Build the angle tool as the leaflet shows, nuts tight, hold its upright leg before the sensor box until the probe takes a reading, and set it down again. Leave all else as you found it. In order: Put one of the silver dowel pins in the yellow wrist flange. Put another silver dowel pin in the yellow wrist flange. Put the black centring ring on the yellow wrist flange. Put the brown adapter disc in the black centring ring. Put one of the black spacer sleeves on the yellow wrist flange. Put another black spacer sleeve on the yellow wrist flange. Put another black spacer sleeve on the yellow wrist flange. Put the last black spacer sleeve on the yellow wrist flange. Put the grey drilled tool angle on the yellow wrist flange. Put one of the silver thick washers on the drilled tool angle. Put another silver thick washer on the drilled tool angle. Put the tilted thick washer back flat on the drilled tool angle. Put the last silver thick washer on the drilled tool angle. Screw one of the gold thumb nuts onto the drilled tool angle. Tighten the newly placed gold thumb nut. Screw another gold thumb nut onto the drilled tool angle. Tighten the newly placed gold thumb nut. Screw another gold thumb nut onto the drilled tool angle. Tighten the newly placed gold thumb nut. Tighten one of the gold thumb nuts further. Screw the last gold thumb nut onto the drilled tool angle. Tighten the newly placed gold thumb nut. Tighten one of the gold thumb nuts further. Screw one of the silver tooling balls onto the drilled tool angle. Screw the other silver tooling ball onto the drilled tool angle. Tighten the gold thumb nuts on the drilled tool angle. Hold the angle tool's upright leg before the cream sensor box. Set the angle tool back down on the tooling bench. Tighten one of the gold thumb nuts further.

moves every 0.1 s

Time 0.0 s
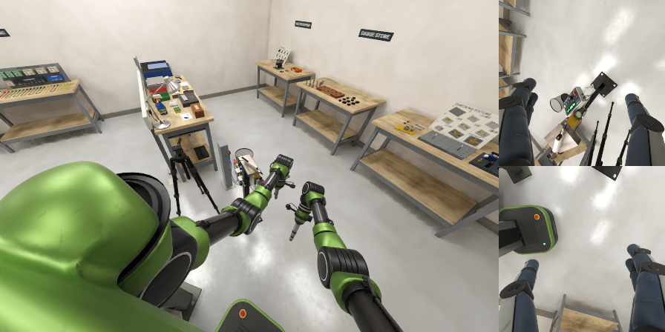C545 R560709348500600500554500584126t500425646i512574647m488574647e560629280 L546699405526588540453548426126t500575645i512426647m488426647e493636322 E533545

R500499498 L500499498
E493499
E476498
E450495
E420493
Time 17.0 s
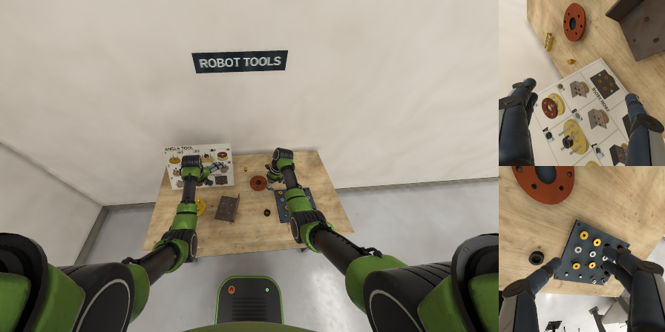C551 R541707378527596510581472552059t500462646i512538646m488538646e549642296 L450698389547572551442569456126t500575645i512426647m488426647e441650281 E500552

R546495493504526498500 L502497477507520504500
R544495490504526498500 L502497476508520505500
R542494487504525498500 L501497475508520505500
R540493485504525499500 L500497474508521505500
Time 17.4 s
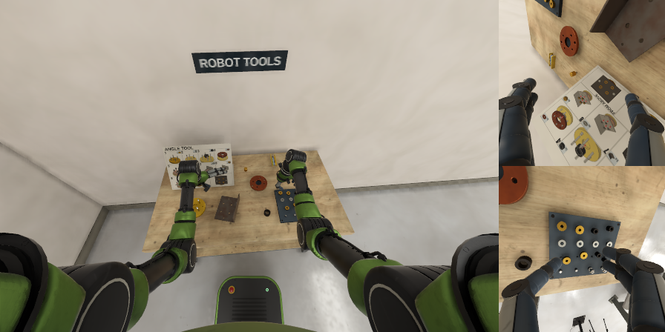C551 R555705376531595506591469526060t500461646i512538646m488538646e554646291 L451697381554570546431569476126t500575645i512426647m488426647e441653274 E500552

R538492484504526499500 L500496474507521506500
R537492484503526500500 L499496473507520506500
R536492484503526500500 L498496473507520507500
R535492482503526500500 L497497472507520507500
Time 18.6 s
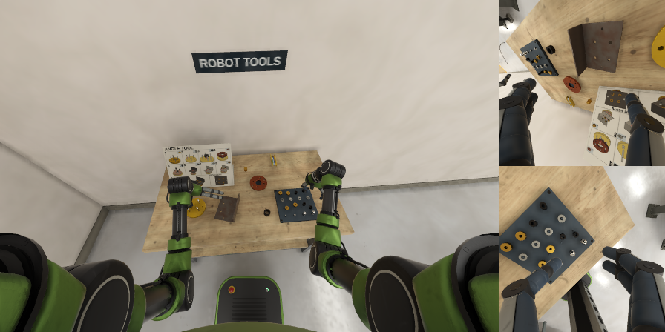C551 R586698360526596492582473449060t500461646i512538646m488538646e562654272 L448695356558578524420548537126t500575645i512426647m488426647e442658251 E500552

R524489475504525503500 L489496473506518512500
R523488475505525504500 L489495473506518512500
R521487474505525504500 L489494472506518513500
R519487475505525505500 L488493473505517513500
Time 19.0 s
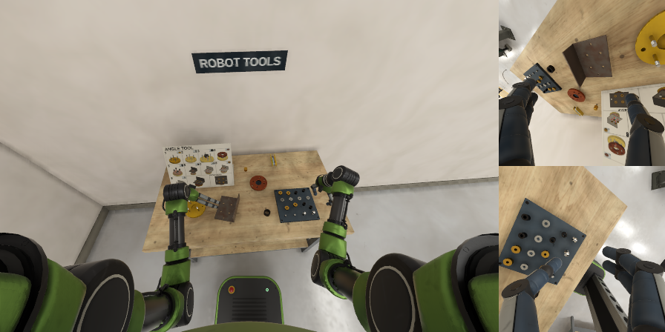C551 R594695351519598490563481425060t500461646i512538646m488538646e563656265 L444693347550584518425532558126t500575645i512426647m488426647e443659244 E500552

R517487475505524505500 L487492474505517513500
R516486476505524505500 L486492475505517514500
R514485476506524505500 L486492475505517514500
R514484476506524505500 L486491475505516515500
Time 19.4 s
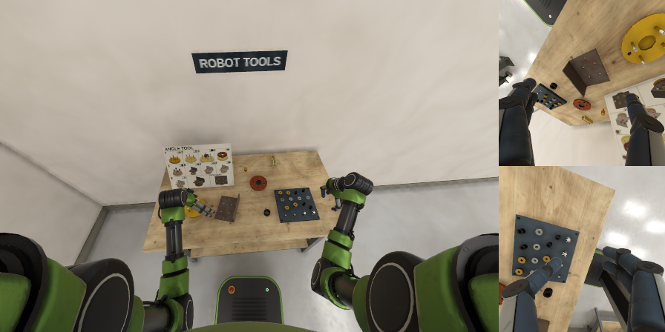C551 R599690344510599492541488410060t500461646i512538646m488538646e562657259 L439691339540590514433518572126t500575645i512426647m488426647e445658236 E500552

R513485476506524506500 L486491476505516515500
R511485478506522505500 L487491477504515514500
R508487481505519505500 L488491480504513513500
R506489486504515504500 L490492485503510510500
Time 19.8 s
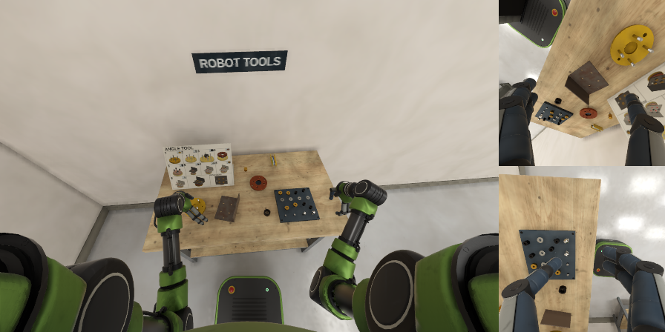C551 R603686338503600497518497402060t500461646i512538646m488538646e560658253 L435688332528595513445505583126t500575645i512426647m488426647e446658229 E500552

R504492489503510503500 L492494489502506507500
R503495493502506501500 L495497494501503504500
hold
R500499498
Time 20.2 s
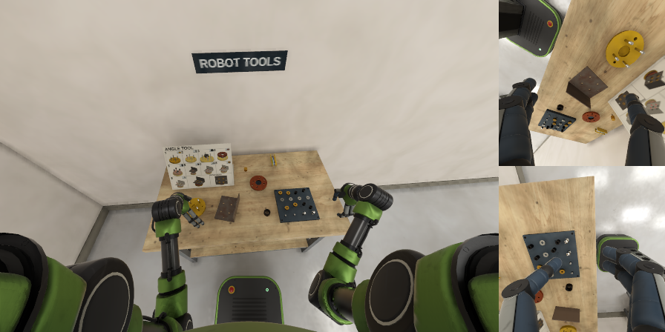C551 R604684335500600500509500400060t500461646i512538646m488538646e559658251 L433687330522597514449500586126t500575645i512426647m488426647e447657226 E500552

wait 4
R499499498 L499499498
hold
hold
hold
B500501500
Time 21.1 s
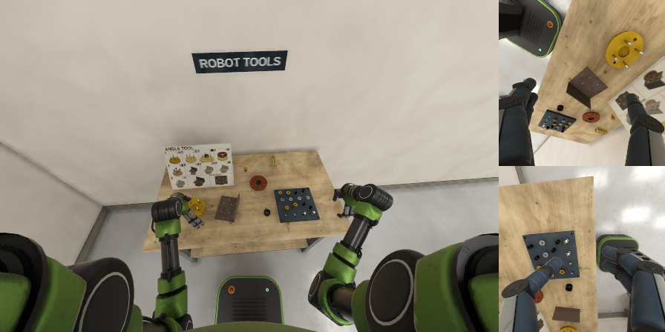C551 R604684335500600500509500400060t500461646i512538646m488538646e559658251 L433687330522597513449500586126t500575645i512426647m488426647e447657226 E500552

B502507500
B505520501
B508534502
B510547503
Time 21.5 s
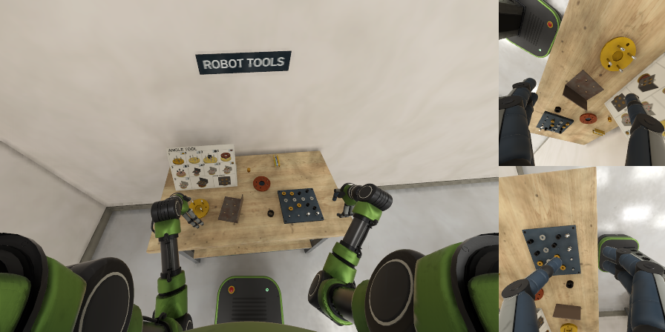C551 R602685335500600500509500400060t500461646i512538646m488538646e555658252 L431686330521597514449499586126t500575645i512426647m488426647e444657227 E500552

B513556503
B514562503
B514563503
L503499499 B513560503
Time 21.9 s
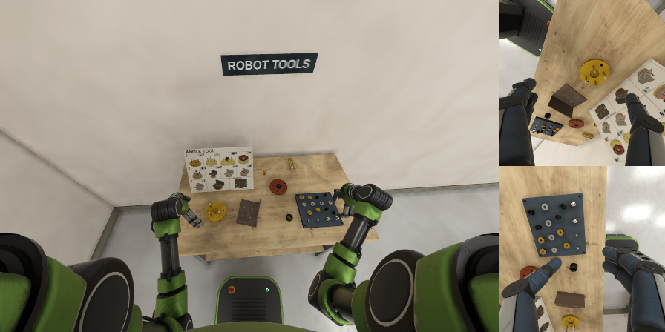C551 R604684335501600500509500400060t500461646i512538646m488538646e560658250 L433687330523596513449500586126t500575645i512426647m488426647e448657226 E500552

B512553503
B510542503
R504500498 B507530502
B504515501
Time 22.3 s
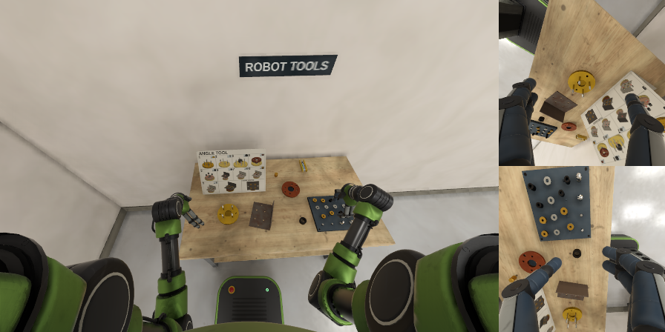C551 R605683334501600500509500400060t500461646i512538646m488538646e562658250 L434687329523596513449500586126t500575645i512426647m488426647e450657225 E500552

hold
hold
hold
hold
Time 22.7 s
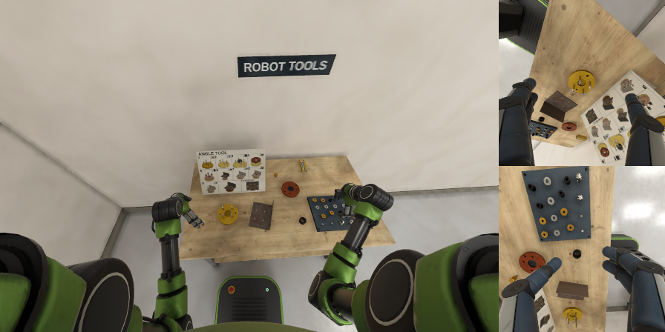C551 R603684335500600500509500400060t500461646i512538646m488538646e558658251 L432687330522597514449499586126t500575645i512426647m488426647e446657226 E500552

hold
hold
hold
hold
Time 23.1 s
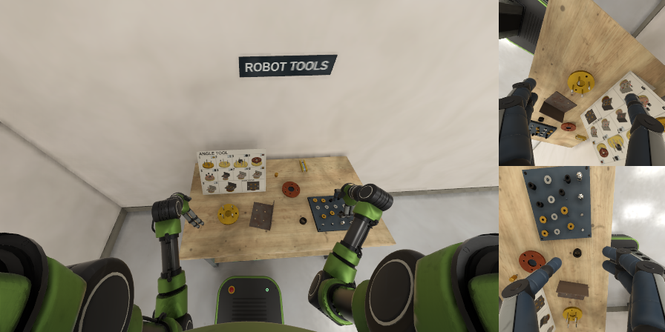C551 R604684335501600500509500400060t500461646i512538646m488538646e560658251 L433687330522597513449500586126t500575645i512426647m488426647e448657226 E500552

hold
hold
R500502499 L500502499
R499507499e500507500 L499507499e500507501
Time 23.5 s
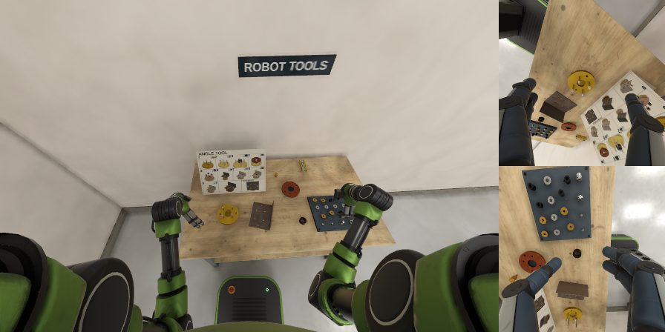C551 R604684335500600500509500400060t500461646i512538646m488538646e559658251 L433687330522597514449500586126t500575645i512426647m488426647e447657226 E500552

R499514499e500515500 L499515499e500515501
R499522499e500523500 L499523499e500523500
R500529499e500527499 L500530499e500527499
R500533499e499528499 L500533499e500528499
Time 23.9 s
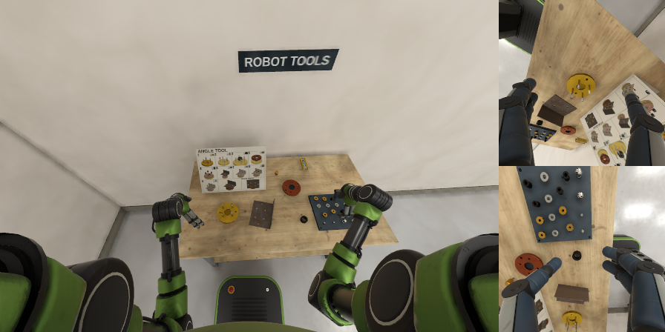C551 R604685335500600500509500400060t500461646i512538646m488538646e559657251 L433688330522597513449500586126t500575645i512426647m488426647e447656226 E500552

R500532499e499529499 L500532499e500528499
R500530499e500528500 L500529499e500528500
R499528499e500528500 L499528499e500528500
R499526499e500528501 L499526499e500528501
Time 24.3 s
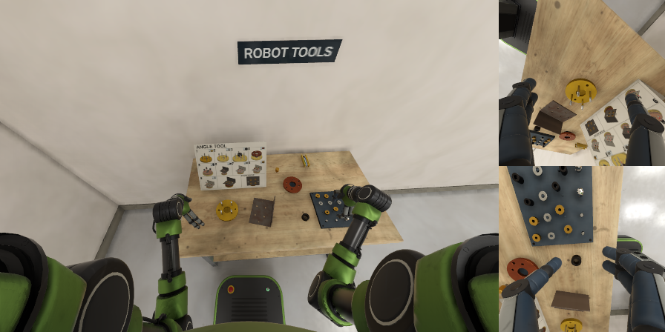C551 R604686335500600500509500400060t500461646i512538646m488538646e559657250 L433689330522597513449500586126t500575645i512426647m488426647e447656226 E500552

R499526499e500528501 L500526499e500528501
R500526499e500528501 L500526499e500528501
R500527499e500528500 L500528499e500528500
R500528499e500528500 L500528499e500528500
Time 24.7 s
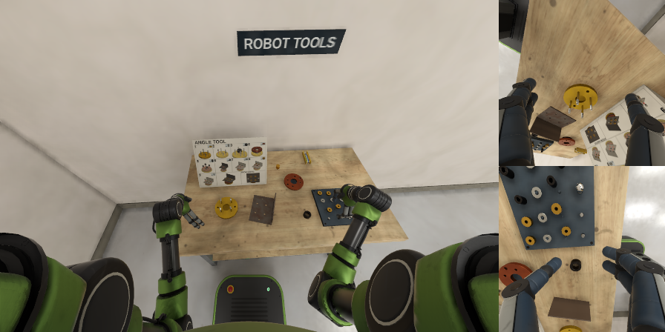C551 R604685335500600500509500400060t500461646i512538646m488538646e559657250 L433689330522597513449500586126t500575645i512426647m488426647e447656226 E500552

R500527499e500528500 L500528499e500528501
R500527499e500528500 L500527499e500528501
R500525499e501528501 L499525499e500528501
R500521499e501528502 L499521499e500529502
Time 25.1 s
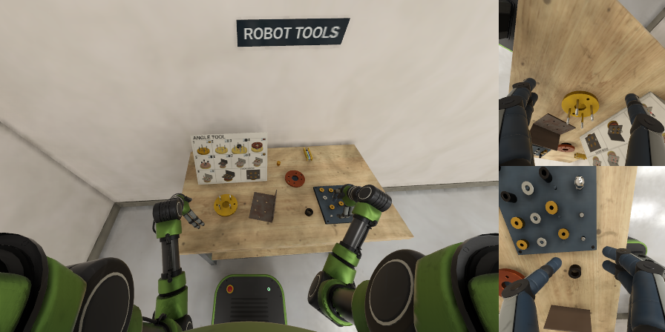C551 R604685335500600500509500400060t500461646i512538646m488538646e559657250 L433689330522597513449500586126t500575645i512426647m488426647e447656226 E500552

R500514499 L499514499
hold
hold
L500501499
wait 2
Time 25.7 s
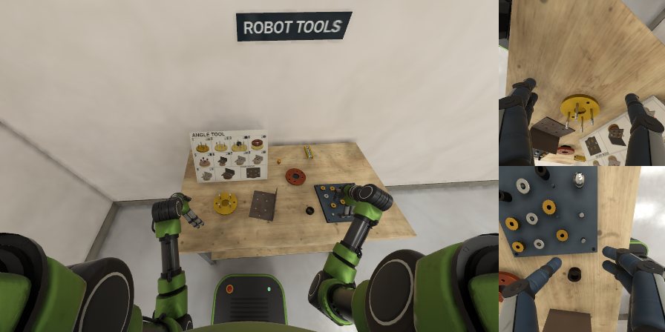C551 R604684335500600500509500400060t500461646i512538646m488538646e559658251 L433687330522597514449500586126t500575645i512426647m488426647e447657226 E500552

R499502499500499500500t500504500i500496500m500496500
R499505499500498500500t500512500i500488500m500488500
R500509499500495500500t500512500i500488500m500488500
R502513499500493500500t500512500i500488500m500488500
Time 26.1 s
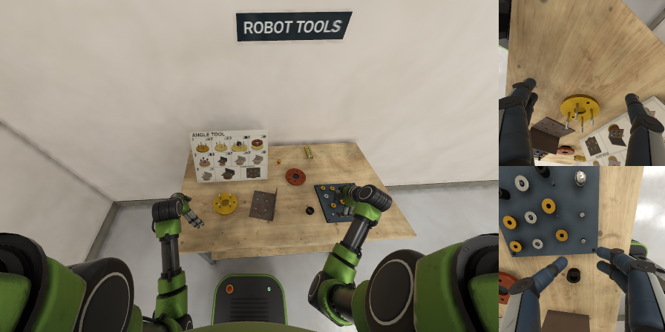C551 R604686335500600500512500401039t500472646i512528647m488528647e559658251 L433688330522597513449500586126t500575645i512426647m488426647e447657226 E500552

R502517498500490500500t500512500i500488500m500488500
R503521498500488500500t500505498i500497499m500497499
R502523498500487500500t500516494i500488496m500488496
R502524498500487500500t500503500i500498500m500498500
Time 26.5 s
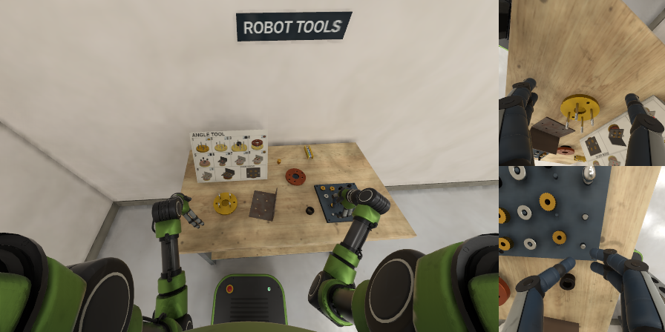C551 R605693335500600499524499403015t500485643i512517645m488517645e559658250 L433688330522597514449500586126t500575645i512426647m488426647e447657226 E500552

R501522498501488500500t500513496i500490498m500490498
R501519498501489501500t500495503i500501502m500501502
R501514498501491500500t500505499i500496499m500496499
R501510498500494500500t500493503i500503502m500503502
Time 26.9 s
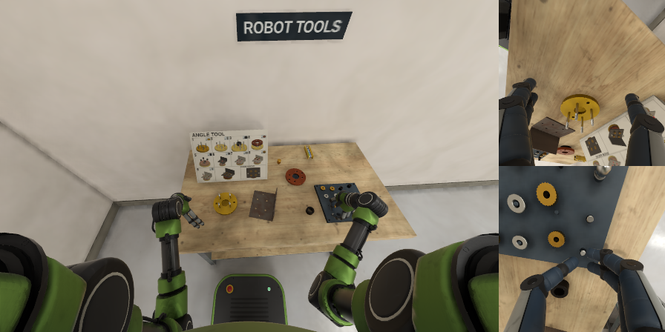C551 R605698334500600500535500406011t500487644i512515645m488515645e559658250 L433688330522597514449500586126t500575645i512426647m488426647e447657226 E500552

R501506498
hold
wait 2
R500500500
R499502500
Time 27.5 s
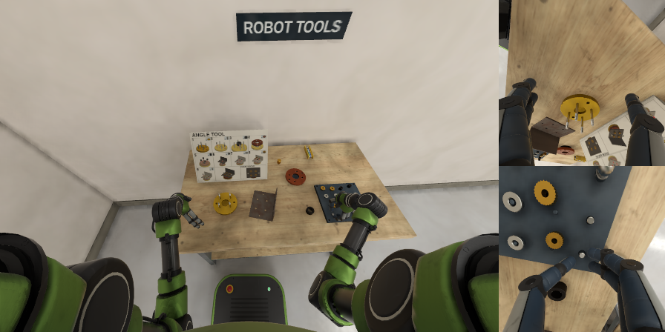C551 R605700334500600500537500407017t500482645i512516647m488516647e559658251 L433688330522597513449500586126t500575645i512426647m488426647e447657226 E500552

R499504501
R499506500
R500508500
R501509500
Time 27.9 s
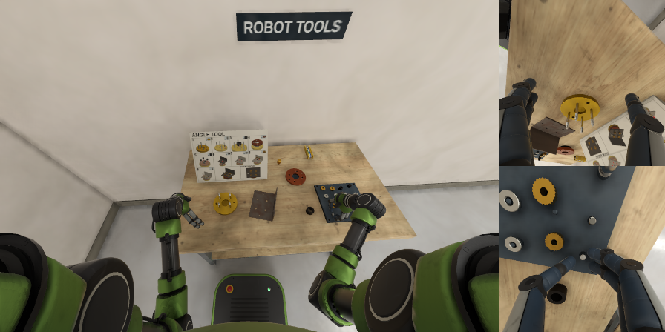C551 R605702334500600500537500407017t500482645i512516647m488516647e559658251 L433688330522597513449500586126t500575645i512426647m488426647e447657226 E500552

R501508501
R501505501
hold
hold
R499501499
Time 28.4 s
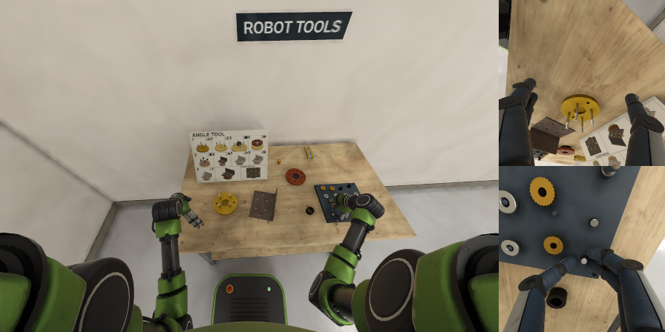C551 R606704335500600500537500407017t500482645i512516647m488517647e560658251 L433688330522597514449500586126t500575645i512426647m488426647e447657226 E500552

hold
Rt500499500
Rm500501500
Rt500505500i500495500m500495500
Rt500504500
Rt500505500i500494500m500495500
R500502499t500505500i500494500m500495500
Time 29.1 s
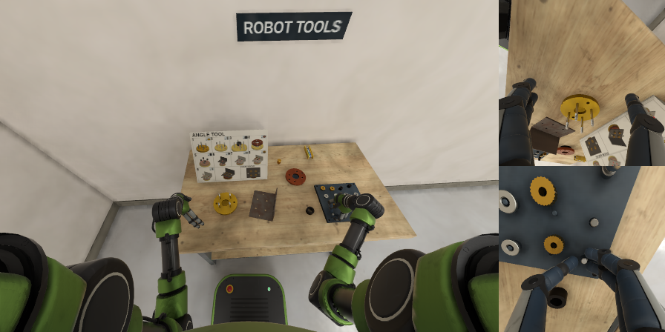C551 R606704335500600500537500407010t500486645i512513647m488513647e560658251 L433688330522597513449500586126t500575645i512426647m488426647e447657226 E500552

Ri500495500m500495500
Rt500505500i500495500m500495500
Rt500505500i500495500m500495500
Rt500502500m500495500
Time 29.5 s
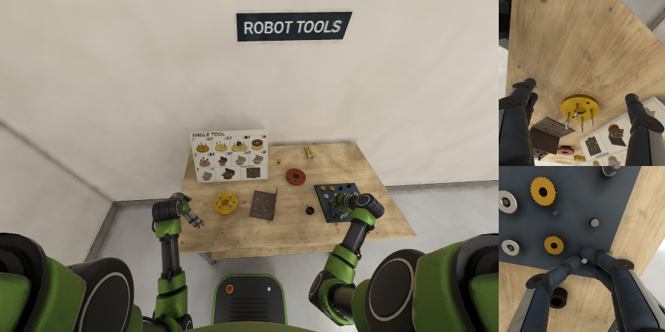C551 R606704335500600500537500407000t500491645i512507647m488508647e560658251 L433688330522597514449500586126t500575645i512426647m488426647e447657226 E500552

Rt500502499i500498499m500498499
Rt500505497i500496497m500496497
hold
Rt500506497i500496498m500495498
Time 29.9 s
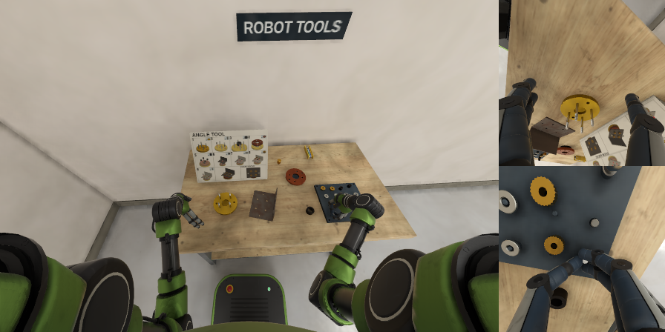C551 R606704335500600500537500407000t500493644i512504645m488505645e560658251 L433688330522597513449500586126t500575645i512426647m488426647e447657226 E500552

hold
Rt500504499
R500500498
R500498498
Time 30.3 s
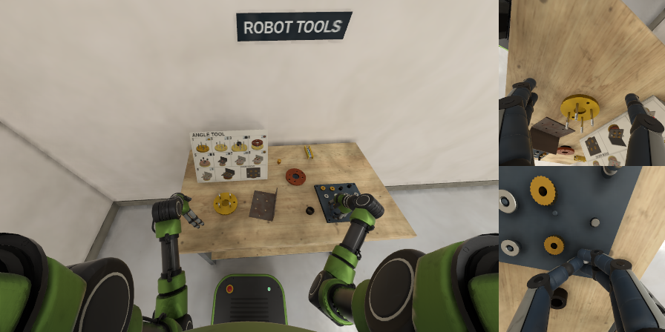C551 R606704335500600500537500407000t500494644i512503645m488503645e560658251 L433688330522597514449500586126t500575645i512426647m488426647e447657226 E500552

R500497498
R500495499
R500493499
R500490499
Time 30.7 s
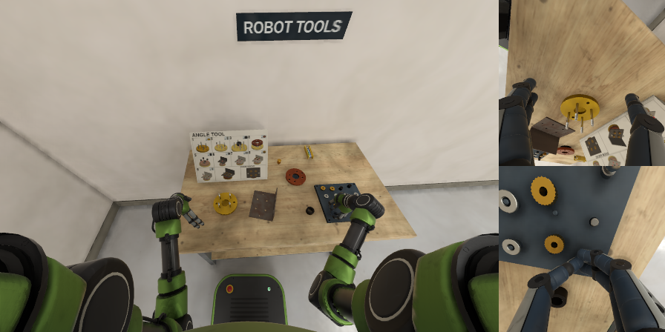C551 R605703335500600500537500407000t500494644i512502645m488503645e560658251 L433688330522597513449500586126t500575645i512426647m488426647e447657226 E500552

R500489499t500502499i500499500m500499500
R500488499m500500501
R500487500t500502499m500499500
R499487499t500503499
